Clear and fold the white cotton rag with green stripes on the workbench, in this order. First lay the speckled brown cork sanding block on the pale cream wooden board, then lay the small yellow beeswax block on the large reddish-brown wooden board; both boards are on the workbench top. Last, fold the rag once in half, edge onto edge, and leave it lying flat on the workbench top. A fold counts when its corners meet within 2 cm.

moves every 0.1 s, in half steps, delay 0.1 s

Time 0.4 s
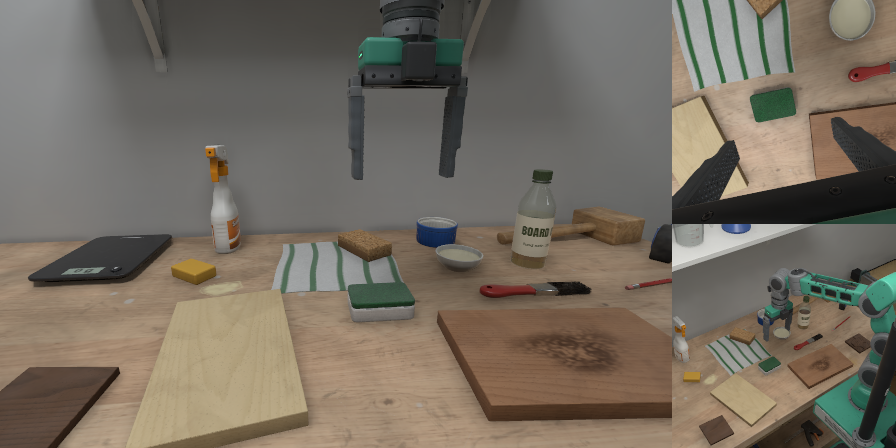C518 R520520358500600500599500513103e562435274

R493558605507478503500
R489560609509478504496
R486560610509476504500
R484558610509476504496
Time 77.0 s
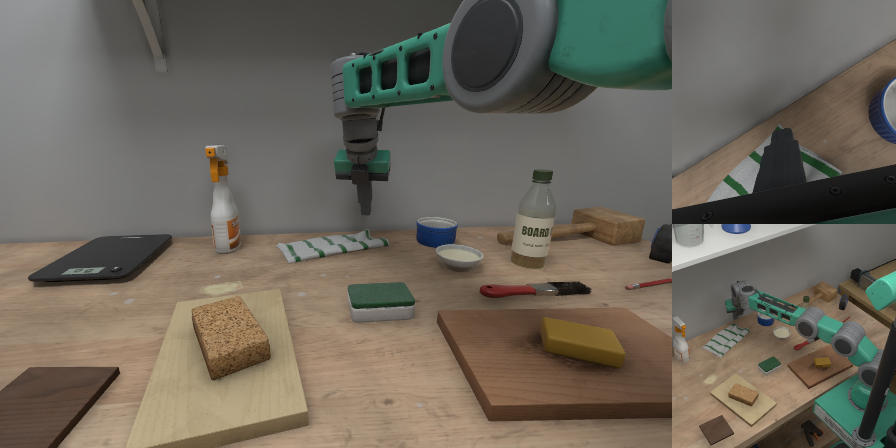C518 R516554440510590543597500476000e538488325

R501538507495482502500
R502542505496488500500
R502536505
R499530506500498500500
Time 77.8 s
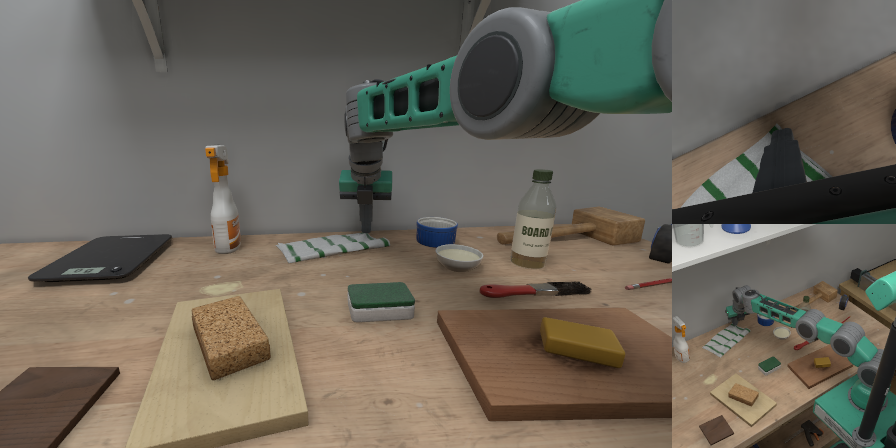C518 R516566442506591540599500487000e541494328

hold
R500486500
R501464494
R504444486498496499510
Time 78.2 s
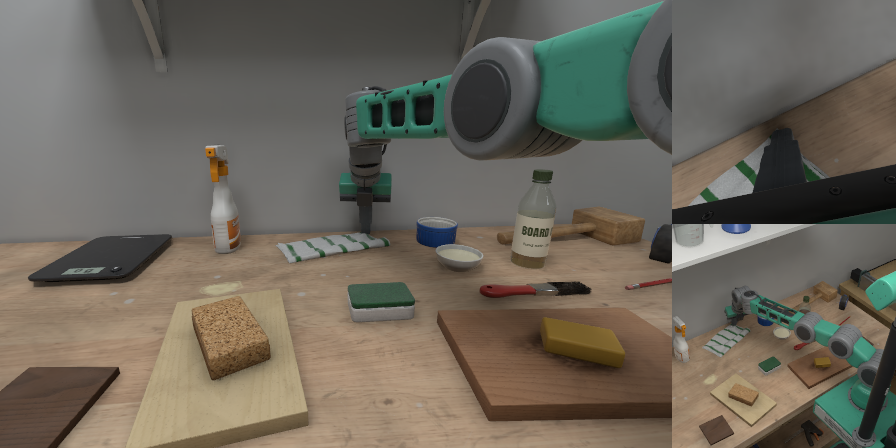C518 R516567444506591540599500487000e540498329

R510440478494490499500
R516448474488482497524
R521458474485472495500
R522466473481466493538
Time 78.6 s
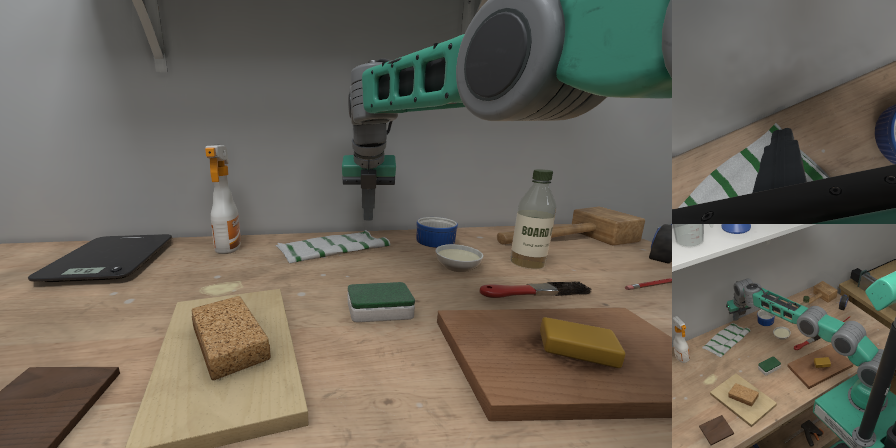C518 R518556441504592538600499493000e542489327

R526470468480464495500
R527474466479464497540
R527476466481464498500
R525478470483466499529
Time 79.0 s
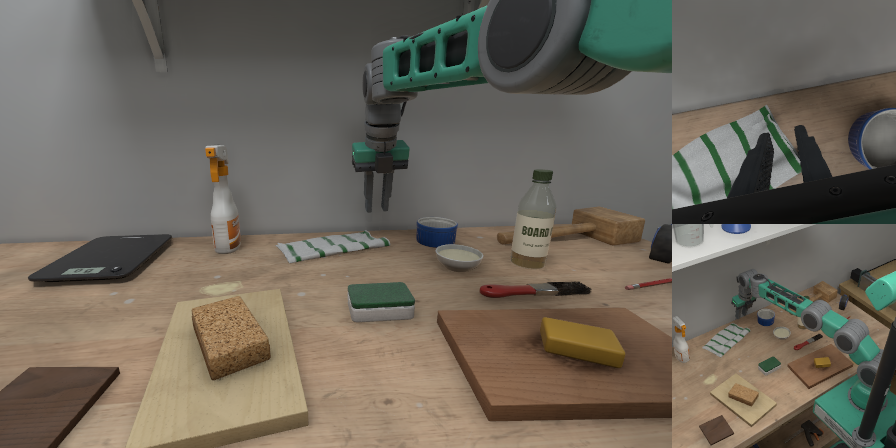C518 R522550435500596527599496516031e547484328

R521482474487474500500
R515488483491482500500
hold
R502500496
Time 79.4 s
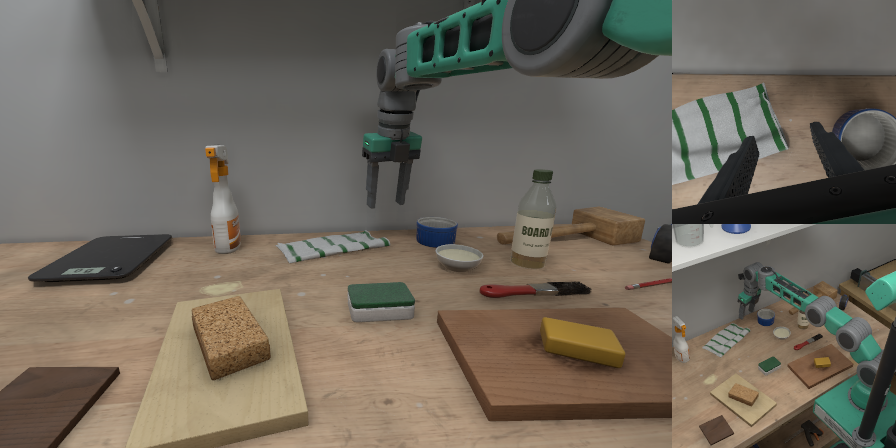C518 R526547430496598518594498534060e552481328

R500500500497500501500
hold
hold
hold
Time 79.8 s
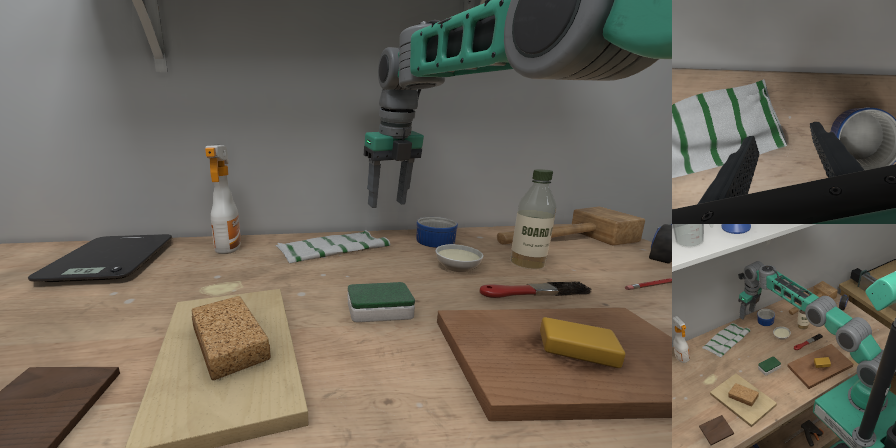C518 R526547430496598517594498535060e552482328

R483516503502504501497
R465532508505506503500
R443550513507508503500
R436554519509510504500
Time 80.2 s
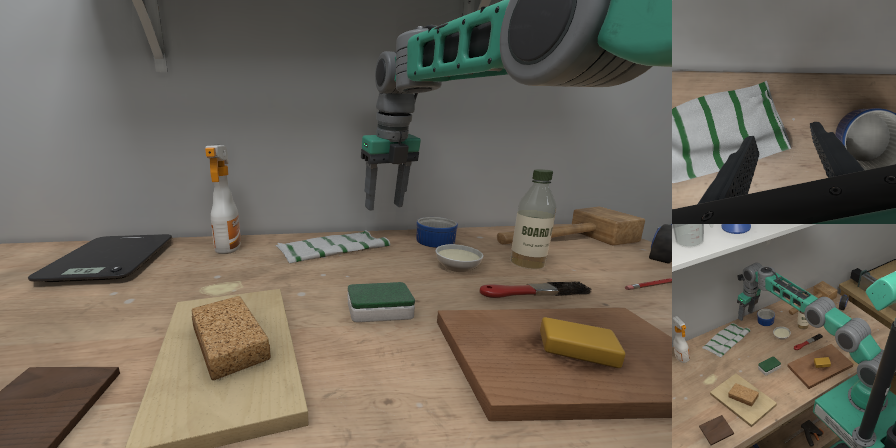C518 R524549431495598518594499533060e551483329

R443558518508510506497
R456560515506508505500
R476552509505504504497
R491544505
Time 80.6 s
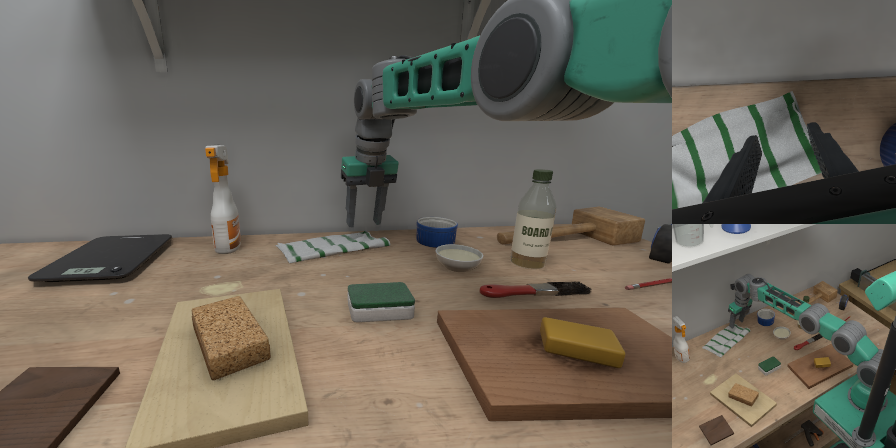C518 R513560434494597522596500527054e546491330

R499532502500500500497
R502522501
R500512500500500500497
R501504498
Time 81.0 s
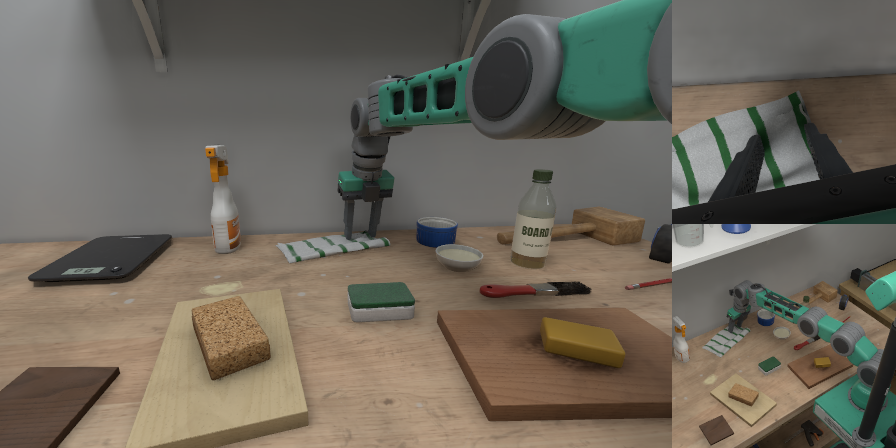C518 R512567434494597523596500527048e545494331

R504498491502506501497
R508500484500512500500
R509500476500516500497
R510500474500518500500
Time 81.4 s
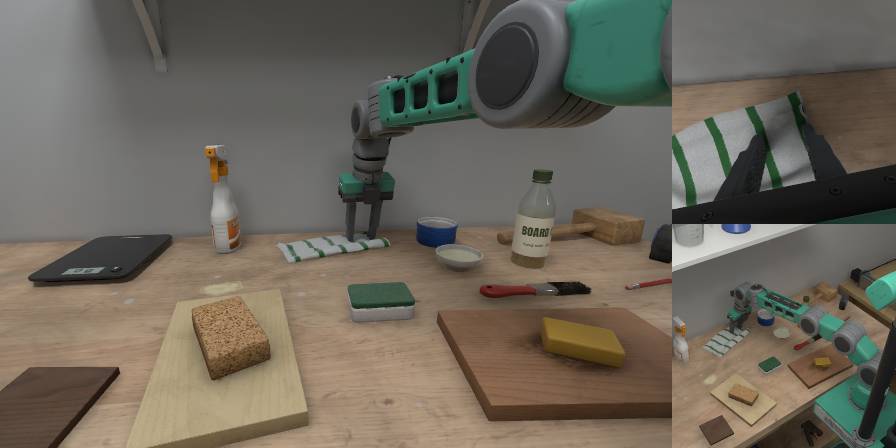C518 R513568433494597524597500523042e546491329

R511498472500520500497
R509500471500520500500
R508500473500518500497
R507496475498514499500e499482482
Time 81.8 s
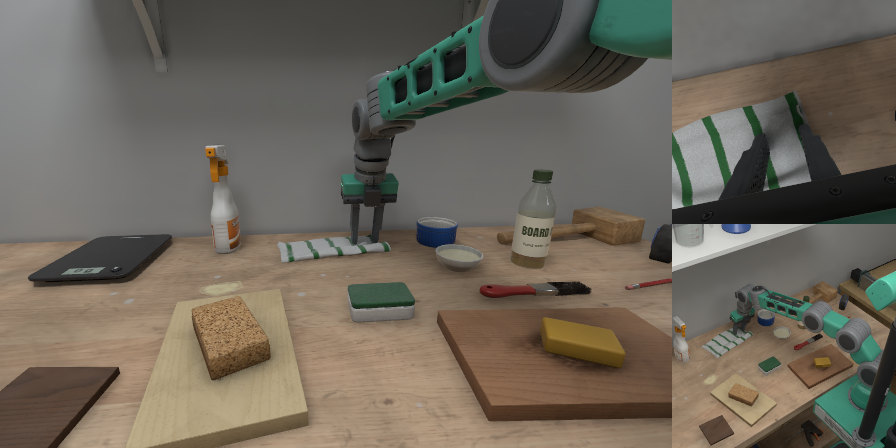C518 R514568428497597525599500511036e546483325

R506476483498508499497e502482486
R506456492498506499500e501480489
R507442503500508500500e500480496
R511450510501516498500e497494503
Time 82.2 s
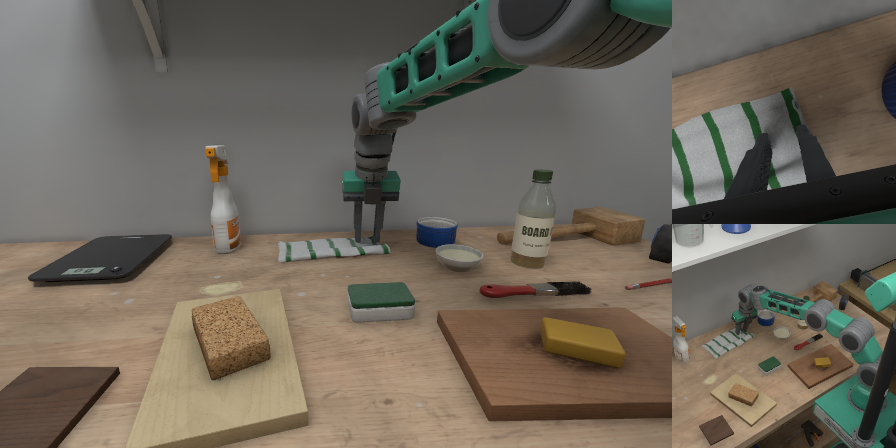C518 R515564424499597524600500504030e546479322

R515464520501526498500e491514509
R517474525503536499500
R521482532503540499500
R521486532504540500500
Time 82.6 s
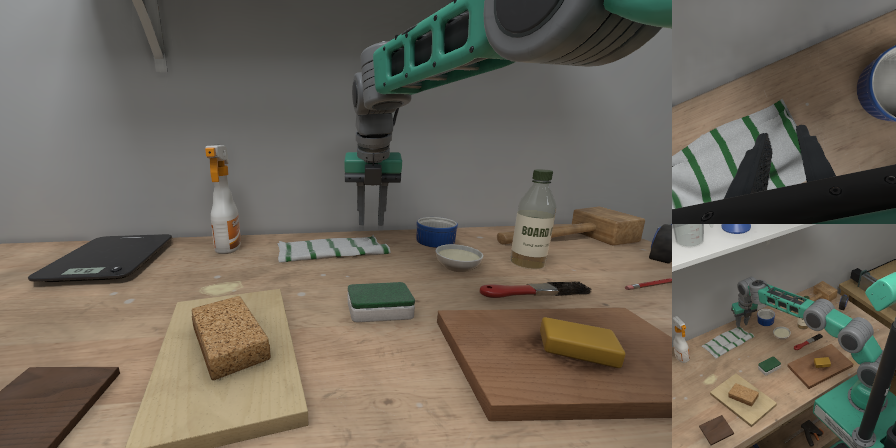C518 R518556427503597525599500489030e545480323

R518490528503532499500
R515492520503524499500
R508496510503514499500
hold
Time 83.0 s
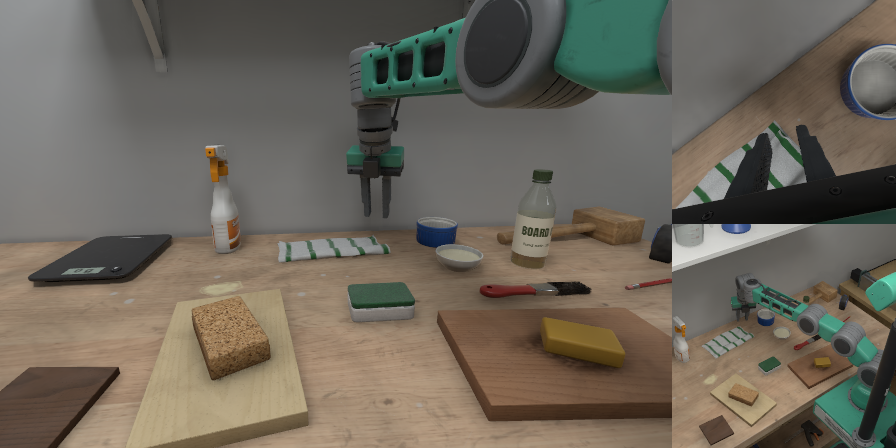C518 R522553433508596525595500467030e541488328

hold
hold
hold
R498518504501502498505
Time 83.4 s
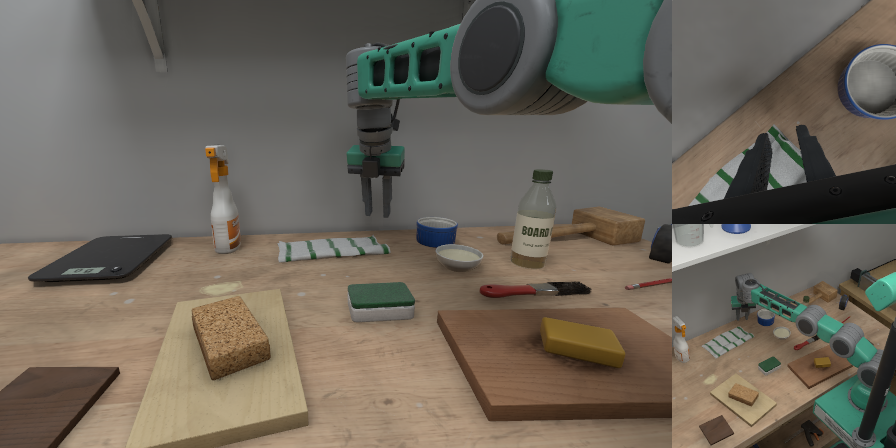C518 R522553433509596526594501465030e541489328

R496536509503504497504
R495554511503504497500
R497548512505504498500
R499540506
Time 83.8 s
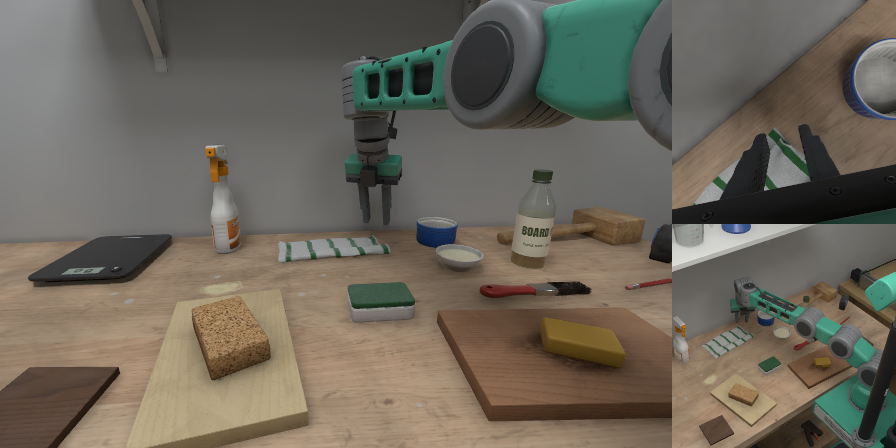C518 R521559434511596527593500463034e540492329

R498532504
R499524502
R499514502
R499508502
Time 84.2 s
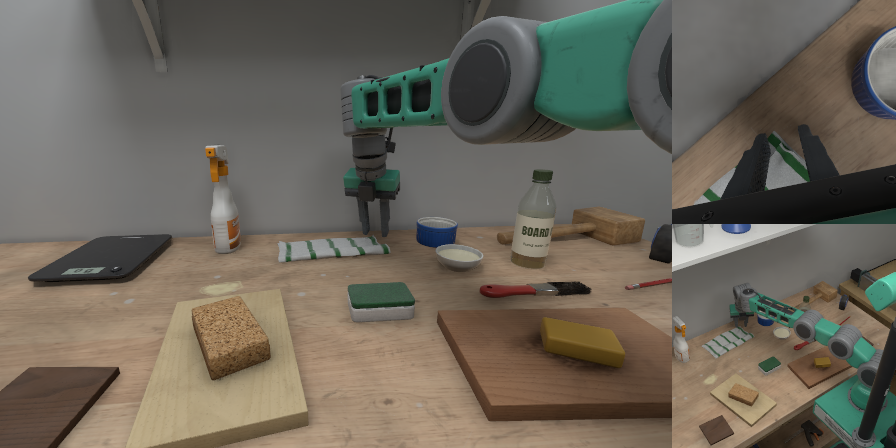C518 R521566435512595528592500462034e539495329

hold
R500500500
hold
R500500500500500500497
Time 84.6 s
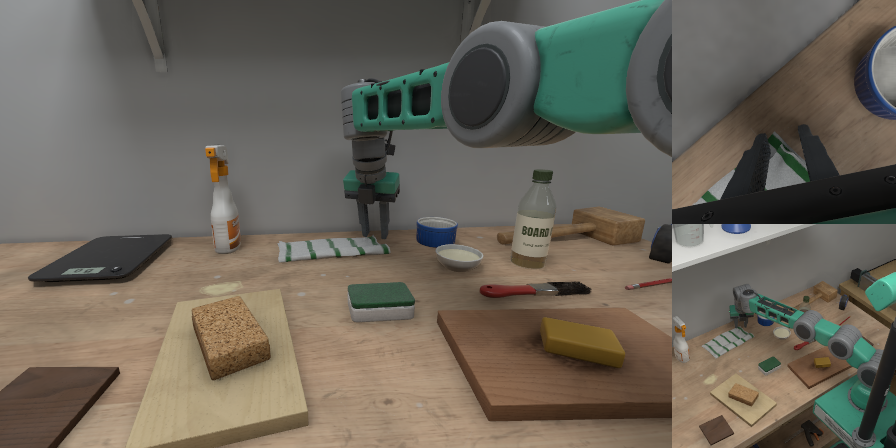C518 R521567435512595528592500462034e539495329

R500500500500500500496
R500500500500500500508
R500500500500500500508
R500500500500500500497
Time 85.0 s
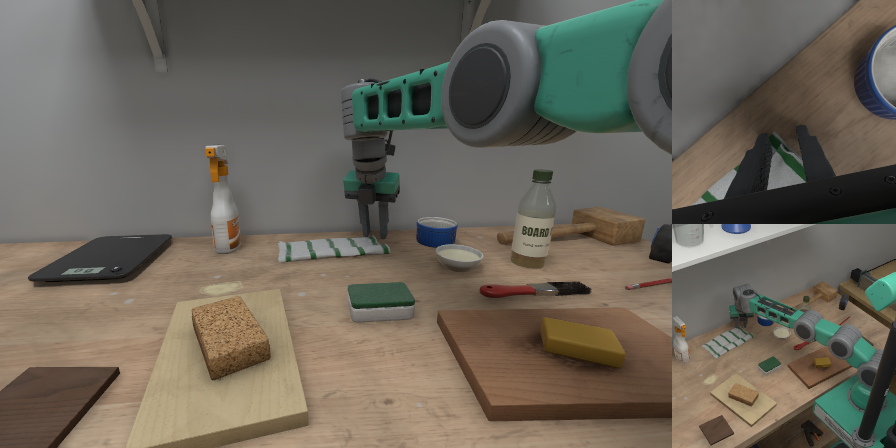C518 R521567435512595528592500462030e539495329

hold
hold
R500500500500500500497
hold
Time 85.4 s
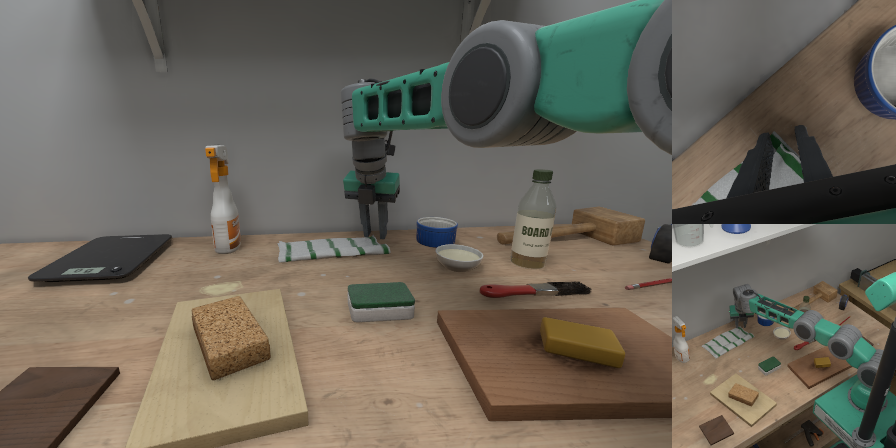C518 R521567435512595528592500462027e539495329

R500500500500500500497
hold
R500500500500500500497
hold
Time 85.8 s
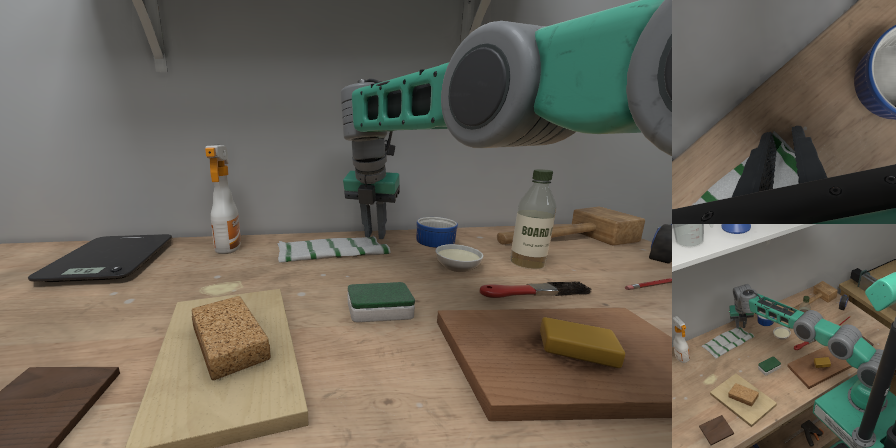C518 R521567435512595528592500462021e539495329

R500500500500500500497
hold
R500500500500500500497
hold
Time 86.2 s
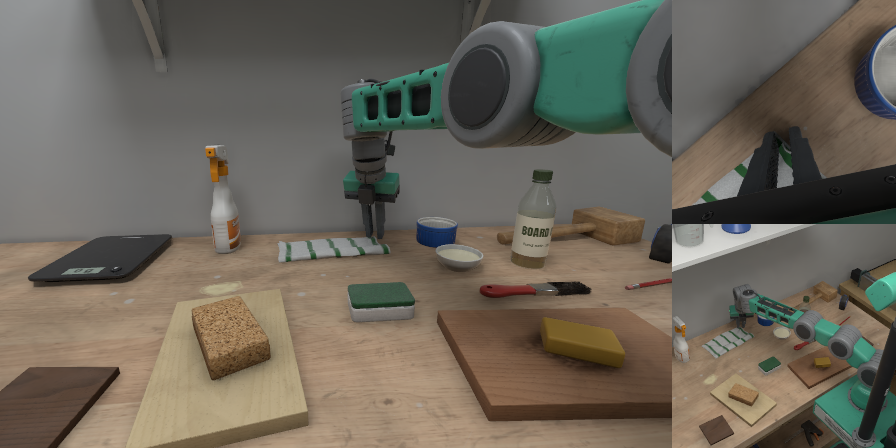C518 R521567435512595528592500462015e539496329

R501500498500500500497
hold
R500498500500500500497
hold
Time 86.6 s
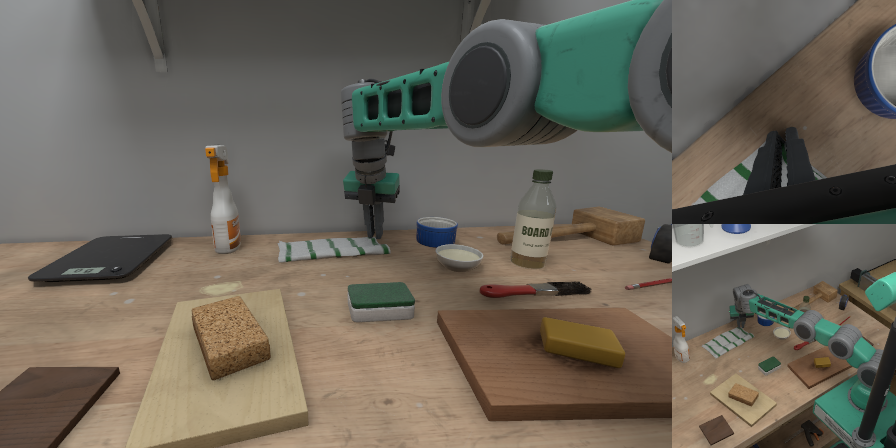C518 R521567435512595528592500462008e539495329

hold
hold
hold
R500492504503492499497
R497484512504484500500
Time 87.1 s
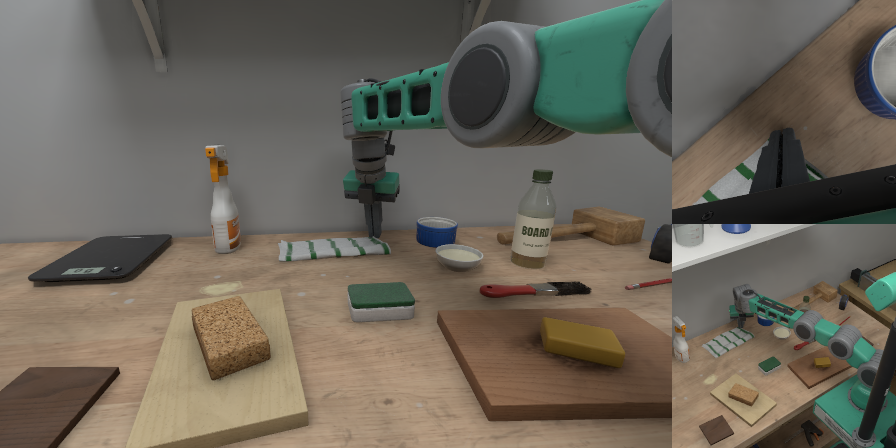C518 R521567435512595528592500462002e539496329

R495482520505480498500
R495494524504482500508
R497508521503486499500
R499514511
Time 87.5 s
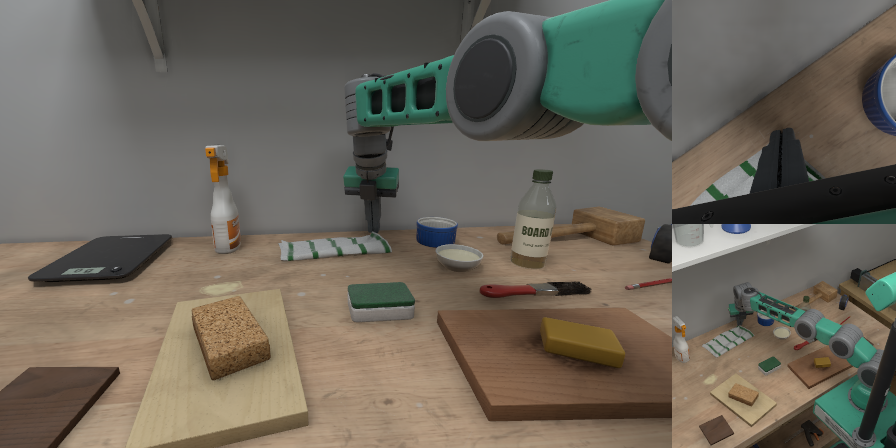C518 R520564438509594532596500472001e540494329

R498510504
hold
hold
hold
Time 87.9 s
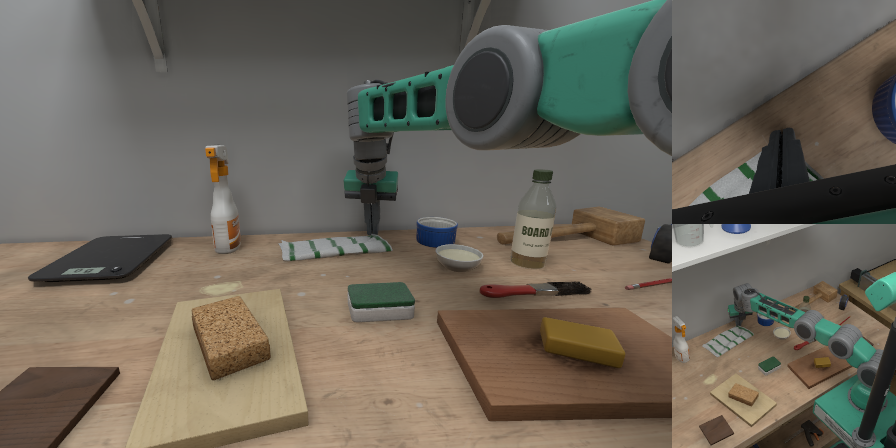C518 R520566439509594533597500475002e541496330

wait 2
R497494507503494499500
R494490513504488500500
R496496514503488499500
R498508508502492501514
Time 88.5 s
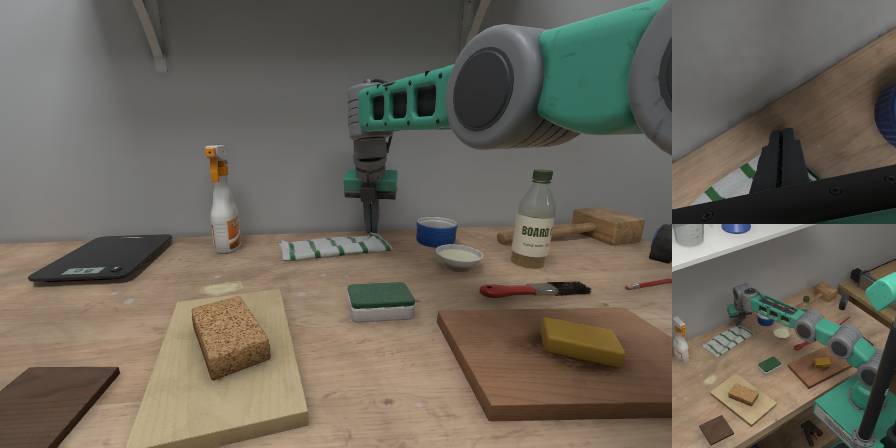C518 R520565441508594535598500478002e541496330

R498514504
hold
R499500502
hold
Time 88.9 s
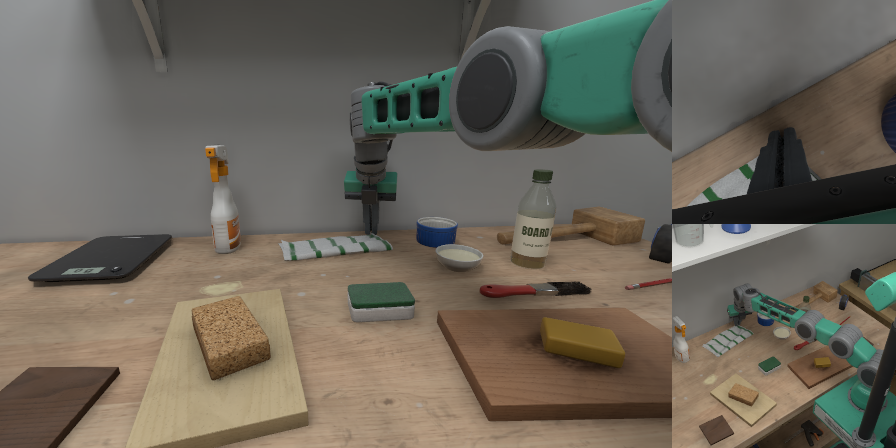C518 R519567442506593535598500482009e542496330

hold
R501496498
R500476496
R500452491498498499507
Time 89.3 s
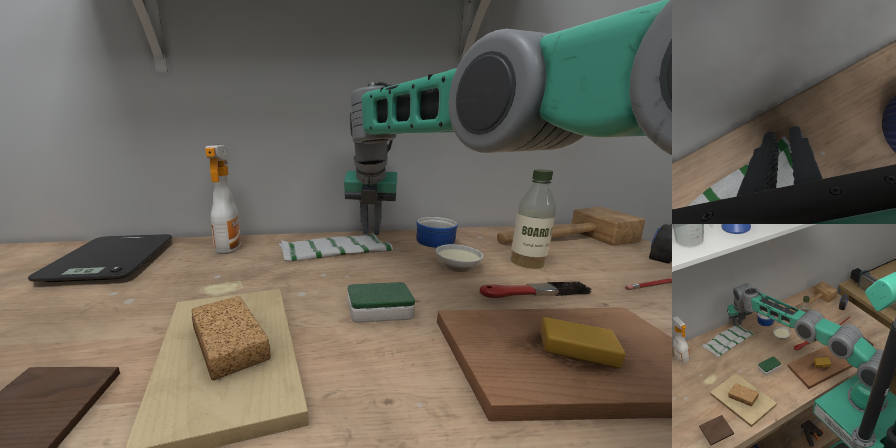C518 R519567442506593536598500482016e542496330

R499434482496494500500
R499430473491486500522
R501432465487476500500
R500434458480468500535e516464494
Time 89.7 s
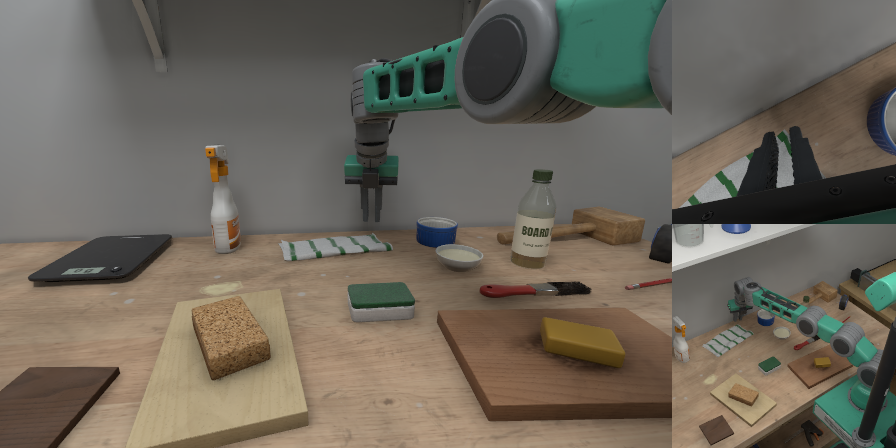C518 R519556439505594534599500486017e542489328

R500440452480464500500
R500442452479464502524
R502448457483470503500
R502462468486478502500
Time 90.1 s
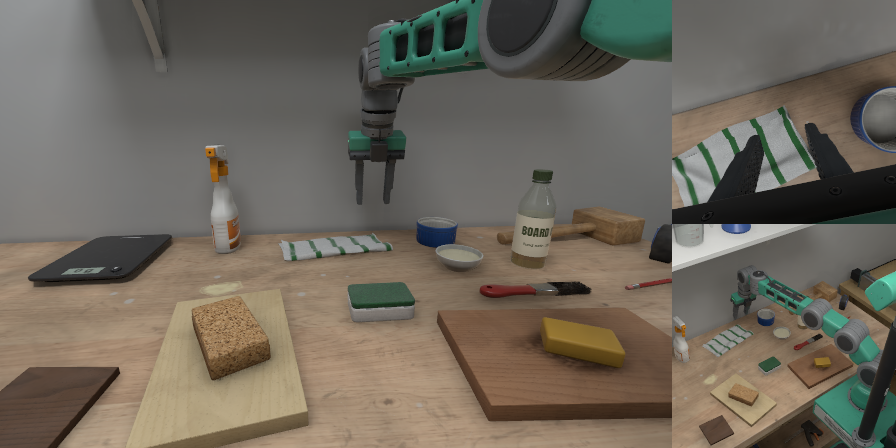C518 R519544431498597523600500508053e546480326

R501482483490486502500
hold
hold
R500500500
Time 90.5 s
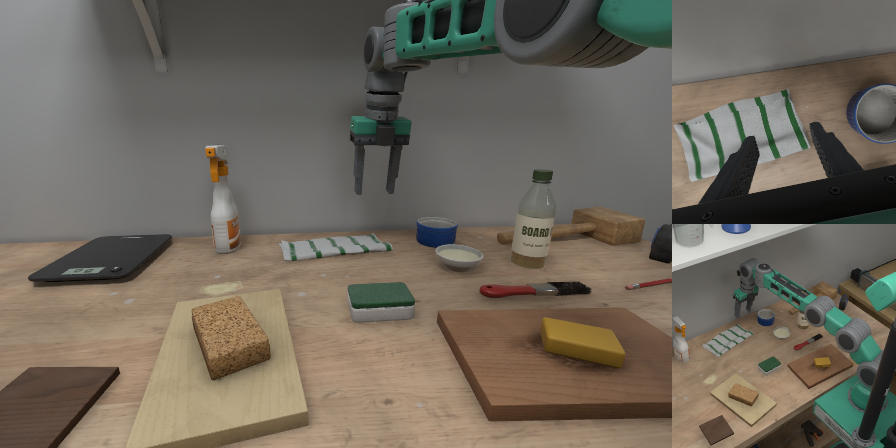C518 R519539427495598517598502519059e549479327

hold
hold
hold
hold
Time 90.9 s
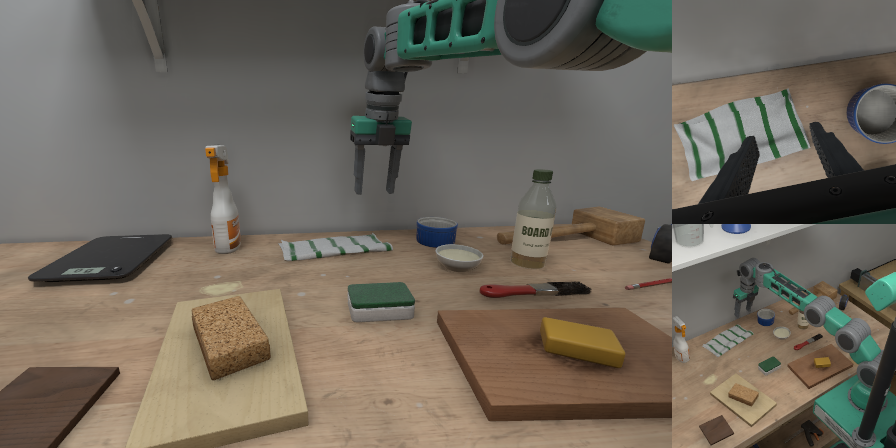C518 R519539427495599516598502519059e549479327

hold
hold
hold
hold
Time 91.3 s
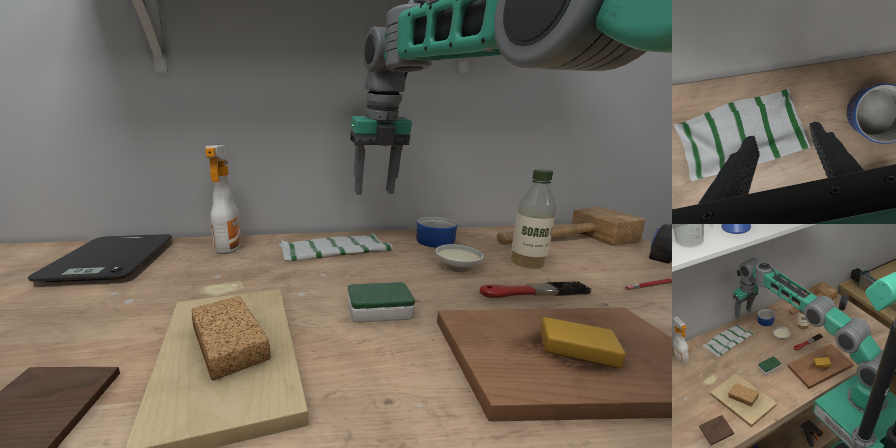C518 R519539427495599516598502519059e549479327

hold
hold
hold
hold
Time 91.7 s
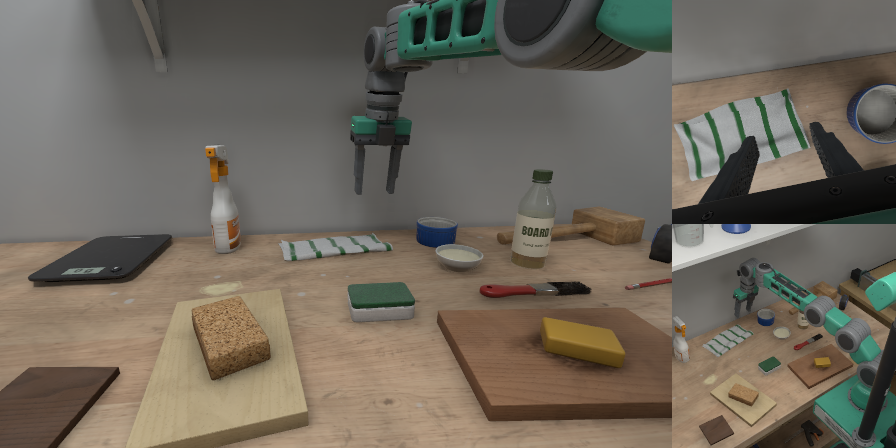C518 R519539427495599516598502519059e549479327

done
